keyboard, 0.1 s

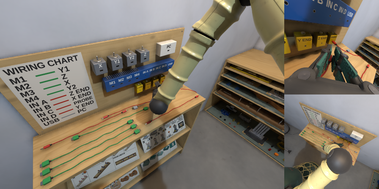R 124 486 635, 20 30 93, 98 -1 -20, 11. Camera 1387, 0 64 77, 100 -1 0

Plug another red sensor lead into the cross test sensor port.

> a3 s3 q4 x11
